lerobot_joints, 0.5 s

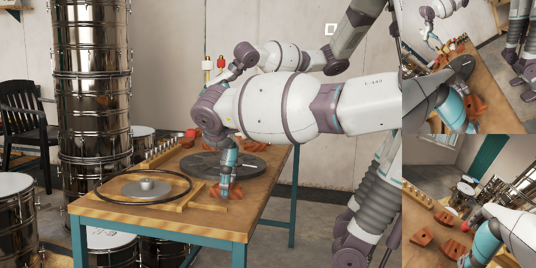R joints 36 51 -43 119 25 -70 48, 602 -222 135, 0 0 -100, 100 8 0, 80, tips 21 8 153, 30 108 155, 6 109 154. L joints -6 51 -4 113 80 -67 -68, 383 338 32, 0 0 -100, -18 98 0, 74, tips 22 -11 153, 30 -105 154, 6 -106 155. Torso joints 540. Camera 103 1283 390, 34 -91 -22, -94 -35 1
{"right_j1.pos": 36.0, "right_j2.pos": 50.5, "right_j3.pos": -43.0, "right_j4.pos": 118.5, "right_j5.pos": 25.2, "right_j6.pos": -69.6, "right_j7.pos": 47.6, "right_grip.pos": 67, "right_thumb_x.pos": 21.3, "right_thumb_y.pos": 7.7, "right_thumb_z.pos": 153.1, "right_index_x.pos": 29.7, "right_index_y.pos": 107.8, "right_index_z.pos": 154.8, "right_middle_x.pos": 6.0, "right_middle_y.pos": 108.7, "right_middle_z.pos": 154.5, "left_j1.pos": -5.6, "left_j2.pos": 51.1, "left_j3.pos": -3.5, "left_j4.pos": 113.2, "left_j5.pos": 80.3, "left_j6.pos": -67.0, "left_j7.pos": -68.4, "left_grip.pos": 63, "left_thumb_x.pos": 21.8, "left_thumb_y.pos": -10.7, "left_thumb_z.pos": 153.0, "left_index_x.pos": 29.7, "left_index_y.pos": -105.2, "left_index_z.pos": 154.3, "left_middle_x.pos": 6.0, "left_middle_y.pos": -106.0, "left_middle_z.pos": 154.5, "t1.pos": 539.8}

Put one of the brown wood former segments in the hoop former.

{"right_j1.pos": 36.0, "right_j2.pos": 50.5, "right_j3.pos": -42.9, "right_j4.pos": 118.5, "right_j5.pos": 25.2, "right_j6.pos": -69.6, "right_j7.pos": 47.6, "right_grip.pos": 67, "right_thumb_x.pos": 21.6, "right_thumb_y.pos": 7.5, "right_thumb_z.pos": 153.3, "right_index_x.pos": 29.6, "right_index_y.pos": 108.4, "right_index_z.pos": 154.7, "right_middle_x.pos": 6.0, "right_middle_y.pos": 108.0, "right_middle_z.pos": 154.4, "left_j1.pos": -5.5, "left_j2.pos": 50.9, "left_j3.pos": -3.8, "left_j4.pos": 113.0, "left_j5.pos": 80.0, "left_j6.pos": -66.8, "left_j7.pos": -68.6, "left_grip.pos": 49, "left_thumb_x.pos": 21.8, "left_thumb_y.pos": -20.4, "left_thumb_z.pos": 153.0, "left_index_x.pos": 29.7, "left_index_y.pos": -95.4, "left_index_z.pos": 154.3, "left_middle_x.pos": 6.0, "left_middle_y.pos": -97.1, "left_middle_z.pos": 154.5, "t1.pos": 539.8}
